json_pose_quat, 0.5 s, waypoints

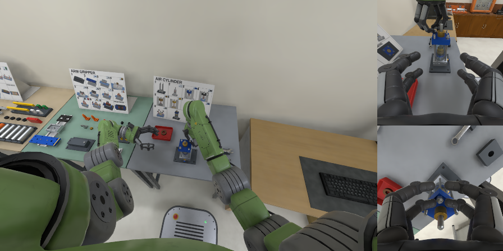R 494 44 150, 0 0 -100, -73 -68 0, 14, tips 19 -15 130, 18 15 130, -18 16 131, -18 -15 131. L 461 259 160, 0 -97 -26, -100 0 0, 72, tips 18 44 147, 18 -44 147, -18 -43 147, -18 44 146. Base. Camera 106 13 828, 58 8 -81, 14 -99 0
{"right": {"position": [0.494, 0.044, 0.150], "rotation": [0.000, 0.917, -0.399, 0.002], "gripper": 0.014, "thumb": [0.019, -0.015, 0.130], "index": [0.018, 0.015, 0.130], "middle": [-0.018, 0.016, 0.131], "ring": [-0.018, -0.015, 0.131]}, "left": {"position": [0.461, 0.259, 0.160], "rotation": [0.431, 0.560, -0.560, 0.431], "gripper": 0.072, "thumb": [0.018, 0.044, 0.147], "index": [0.018, -0.044, 0.147], "middle": [-0.018, -0.043, 0.147], "ring": [-0.018, 0.044, 0.146]}, "base": [0.000, 0.000, 0.000]}

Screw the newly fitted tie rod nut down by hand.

{"right": {"position": [0.487, 0.040, 0.149], "rotation": [0.001, 0.793, -0.609, 0.002], "index": [0.018, 0.015, 0.131], "ring": [-0.018, -0.016, 0.131]}, "left": {"middle": [-0.018, -0.044, 0.147], "ring": [-0.018, 0.044, 0.147]}}
